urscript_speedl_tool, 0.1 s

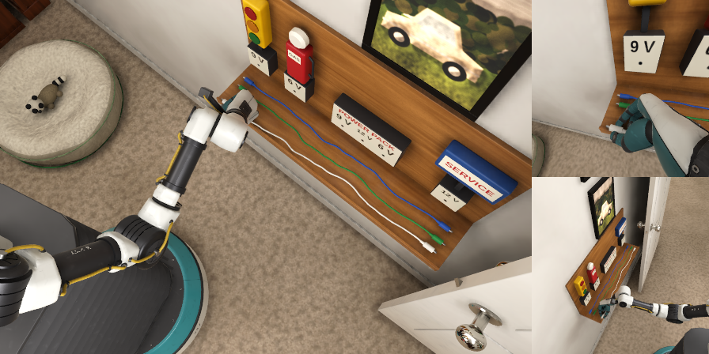R -181 1090 578, -49 78 38, 70 10 71, 2, tips 17 33 125, 16 58 125, 6 44 72, -10 41 63, -21 39 57. Base. Camera 1105, -7 95 32, 100 7 0

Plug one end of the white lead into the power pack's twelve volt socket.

speedl(in_tool([0.012, -0.003, -0.017, 0.00, 0.00, 0.00]), a=5)
rq_move(255)
set_thumb([0.005, 0.031, -0.010])
set_index([0.005, -0.030, -0.015])
set_middle([0.000, 0.000, -0.016])
set_ring([0.000, 0.000, -0.015])
set_little([-0.004, 0.009, -0.019])
set_base([0.000, 0.000, 0.00])
